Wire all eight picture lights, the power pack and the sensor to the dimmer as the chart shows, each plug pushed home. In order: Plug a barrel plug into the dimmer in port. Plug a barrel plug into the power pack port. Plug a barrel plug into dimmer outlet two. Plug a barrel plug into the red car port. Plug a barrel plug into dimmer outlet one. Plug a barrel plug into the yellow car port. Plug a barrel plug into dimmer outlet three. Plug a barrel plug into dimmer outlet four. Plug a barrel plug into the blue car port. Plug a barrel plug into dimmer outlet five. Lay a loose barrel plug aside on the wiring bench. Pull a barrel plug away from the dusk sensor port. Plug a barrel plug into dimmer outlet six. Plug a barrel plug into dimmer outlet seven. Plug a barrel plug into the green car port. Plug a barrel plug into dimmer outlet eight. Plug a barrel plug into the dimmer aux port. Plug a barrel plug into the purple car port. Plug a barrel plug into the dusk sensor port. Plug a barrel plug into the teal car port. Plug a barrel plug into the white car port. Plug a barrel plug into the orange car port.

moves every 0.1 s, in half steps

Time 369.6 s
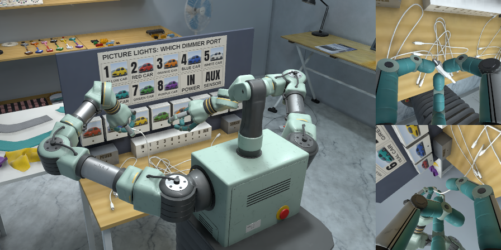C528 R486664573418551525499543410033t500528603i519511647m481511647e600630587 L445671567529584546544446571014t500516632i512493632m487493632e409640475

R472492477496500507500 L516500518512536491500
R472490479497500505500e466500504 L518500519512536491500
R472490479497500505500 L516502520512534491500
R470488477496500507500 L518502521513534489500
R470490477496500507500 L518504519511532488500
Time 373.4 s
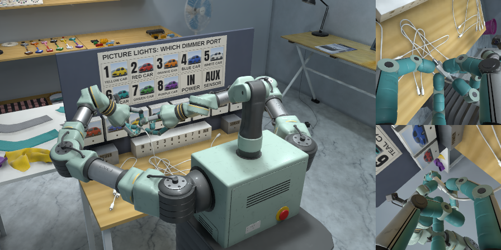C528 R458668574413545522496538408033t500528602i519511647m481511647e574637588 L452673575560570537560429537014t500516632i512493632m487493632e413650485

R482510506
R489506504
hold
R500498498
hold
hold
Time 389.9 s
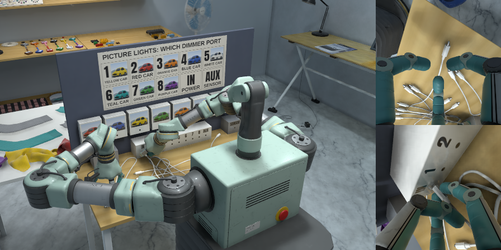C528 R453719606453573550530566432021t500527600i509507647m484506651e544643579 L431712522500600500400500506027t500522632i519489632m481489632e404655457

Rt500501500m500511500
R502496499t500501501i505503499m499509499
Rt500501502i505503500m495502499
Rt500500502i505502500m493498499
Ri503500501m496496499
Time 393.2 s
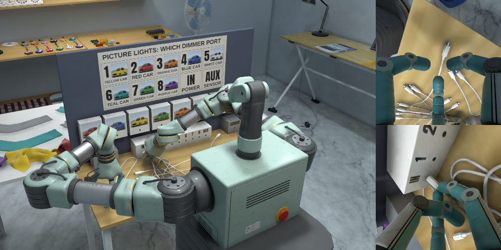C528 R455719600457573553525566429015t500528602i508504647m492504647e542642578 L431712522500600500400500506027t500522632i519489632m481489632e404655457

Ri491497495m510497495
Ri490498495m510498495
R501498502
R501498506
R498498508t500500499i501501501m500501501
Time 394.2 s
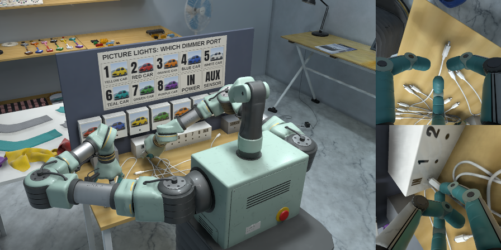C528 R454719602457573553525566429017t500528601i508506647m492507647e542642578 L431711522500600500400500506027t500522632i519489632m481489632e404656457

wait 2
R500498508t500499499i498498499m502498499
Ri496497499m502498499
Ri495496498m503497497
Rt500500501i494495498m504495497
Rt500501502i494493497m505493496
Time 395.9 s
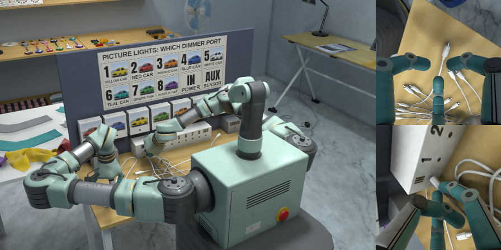C528 R454717601457573552525566429016t500528600i508505648m491503647e542641578 L431712522500600500400500506027t500522632i519489632m481489632e404656457

hold
hold
R500496510
R497496512
R497496514
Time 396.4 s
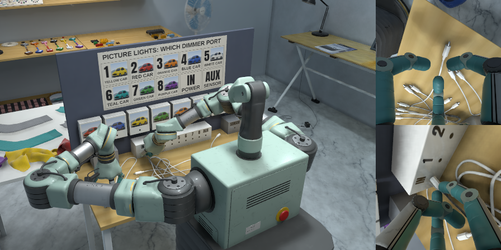C528 R454717602457573552525566429015t500528600i508504648m491503647e542641578 L431711522500600500400500506027t500522632i519489632m481489632e404656457

R497498514
hold
hold
hold
R497496512
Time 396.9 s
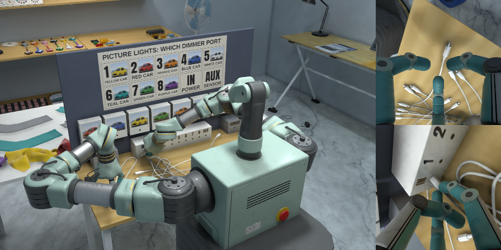C528 R453717602457574552525566429016t500528600i508505648m491503647e541642578 L431711522500600500400500506027t500522632i519489632m481489632e404656457

R497496514
hold
hold
hold
R500498508
R501498504
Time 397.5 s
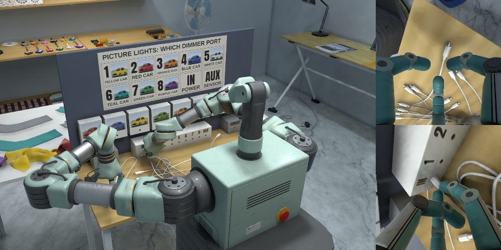C528 R453717602457574552525565429016t500528600i509505649m491504647e541642578 L431712522500600500400500506027t500522632i519489632m481489632e404656457

R504500501
R505500497
R507500496
R508498494
R508498494t500500501m503506500
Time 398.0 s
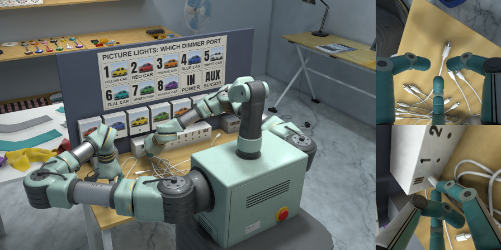C528 R454718601457573553525566429013t500528600i507500647m493499646e542642578 L431712522500600500400500506027t500522632i519489632m481489632e404656457

Rm502509501
Rt500499498m500510502
R502498499t500499498i496498498m501506501
Rm501501500
Rt500500499m502497500
Rm502493499
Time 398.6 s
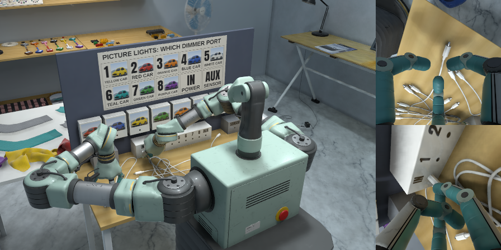C528 R454718601457573553525566429012t500527599i503497645m493507648e542642578 L431712522500600500400500506027t500522632i519489632m481489632e404655457

Ri503506500m494501500
Rt500500501m495503500
Rt500500502m496503500
Ri504505500m495503499
Ri503505500m495502499
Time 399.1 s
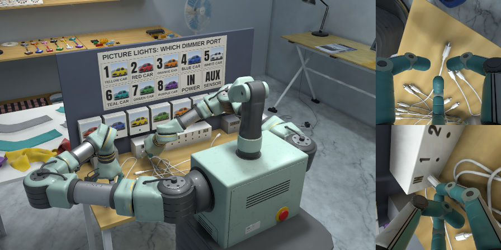C528 R454718601457573553525566429016t500527600i505502643m487509647e542642578 L431712522500600500400500506027t500522632i519489632m481489632e404655457

Rt500500498i503506500m495502499
Ri503506500m495503501
Ri503505500m496502501
Ri505504500
Ri508503502
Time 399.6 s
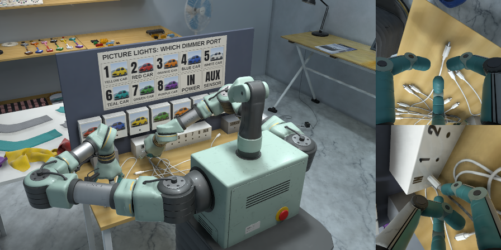C528 R454718601457573553525566429025t500527598i509508643m482511647e542642578 L431712522500600500400500506027t500522632i519489632m481489632e404655457

Rt500500501i510503503m499500499
Ri509502503
Rt500500502
Rt500500502m499500500
R504494499t500501502 L502496499500502500500
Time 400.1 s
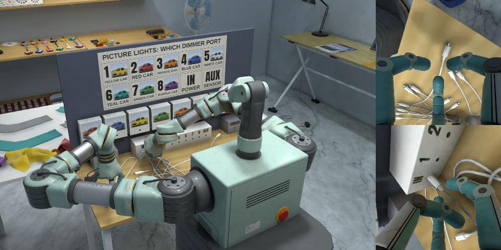C528 R454718601457573553525566429032t500528600i520511646m481511646e542642578 L431712522500600500400500506027t500522632i519489632m481489632e404655457

R512478493t500501502e502480499 L502498500500510500500
R520458484t500501502 L500498502500518500500
R530436470500500502500 L498498501500528500500
R534422459497498505500 L496500501500536500500
R536416451491496512500 L495502503500540500500
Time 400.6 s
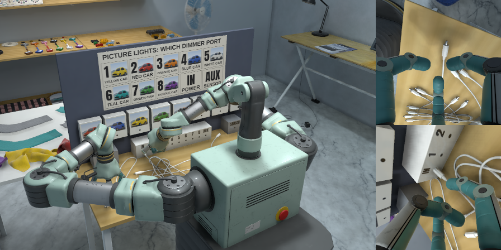C528 R459706596455572552524566429033t500529603i520511646m480511646e546633578 L430712522501600500403501525027t500522632i519489632m481489632e404655457

R536418449485496521500 L495504503500542500500
R536426451480494526500e577476524 L495508503500542500500
R535432455479494530500 L495510503501542502500
R533436456478494532500 L495514503501540502500
R533438456478494532500 L498520501500540500500
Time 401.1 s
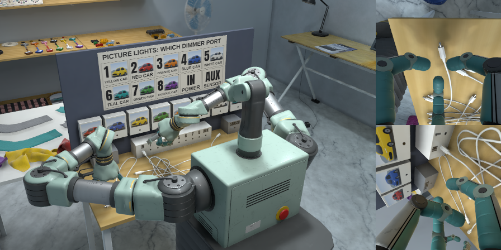C528 R466690585438568539514559420034t500529602i520511646m480511646e563627584 L428715523500600500416500555027t500522632i519489632m481489632e404654457

R533434454478494532500 L500528502500540500500
R534428452478496532500e575508513 L501534502500540500500
R534422450480498532500 L504538501500530500500
R533416448480500532500 L502536499500520500500
R533416448483500531500e554504504 L503524497
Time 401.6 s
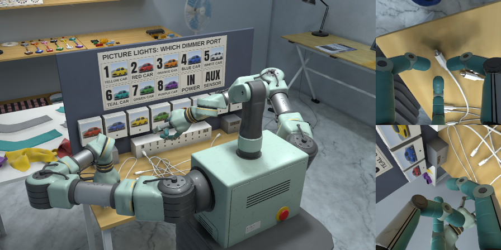C528 R473673573422556528502547412034t500529602i520511646m480511646e580628587 L428723523501600500432501573027t500522632i519489632m481489632e404657458

R530418449483500529500
R526428457486498525500
R520442466487498520500
R513466480493500513500
R507484489497500505500
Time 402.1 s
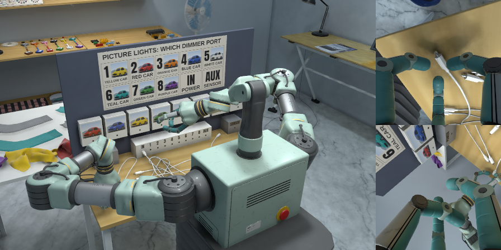C528 R477660566414545523495538408033t500529603i520511646m480511646e588629587 L428724523500600500432500574027t500522632i519489632m481489632e404658458

hold
hold
hold
L500508500
L498520501
L498522500500502500500
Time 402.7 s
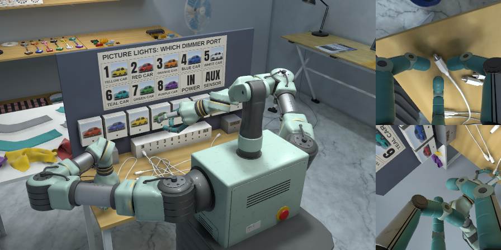C528 R477660565414545523496538408033t500529603i520511646m480511646e589629587 L428726524500600500432501574027t500522632i519489632m481489632e404659458

L498516500
hold
L502504499
hold
hold
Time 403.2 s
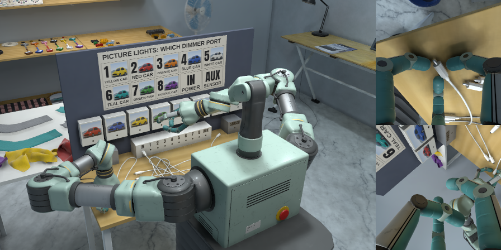C528 R477660566414545523496538408034t500529603i520511646m480511646e589629587 L428728524501600500433501574027t500522632i519489632m481489632e404660458

hold
Lt500496500i496502500m503502500
Lt500495500m504502500
Li496502500
Lt500496500i496502500m504502500
Lt500496500i496502500m504502500
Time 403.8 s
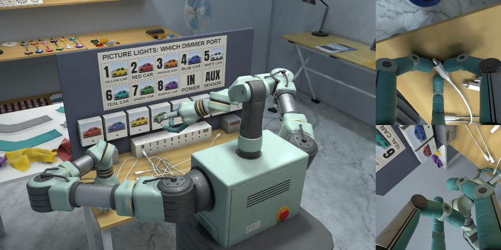C528 R477660566414545523496538408034t500529602i520511646m480511646e589629587 L428728524501600500433500574018t500517633i514491633m485491633e404660458

Lt500501500i496503500m502501500
Lt500500499i498502498m502501499
Lt500498497i496503496m503503497
Li497502497
Lt500496498i497502498m503503498
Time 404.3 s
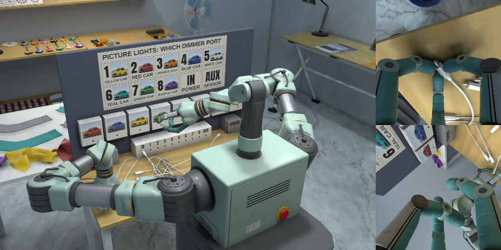C528 R477660566414545523496538408034t500529602i520511646m480511646e589629587 L428728524501600500433500574013t500516631i511493631m489493631e404660458

Li498502499m502501499
hold
hold
Lt500497499i499503499m501502499
hold
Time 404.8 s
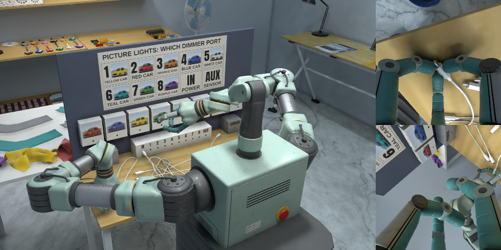C528 R477660566414545523496538408033t500529603i520511646m480511646e589629587 L428728524501600500433500574012t500515632i511493631m489493631e404660458

L502490500
L502482500
L502476499
L502474499
L500474498
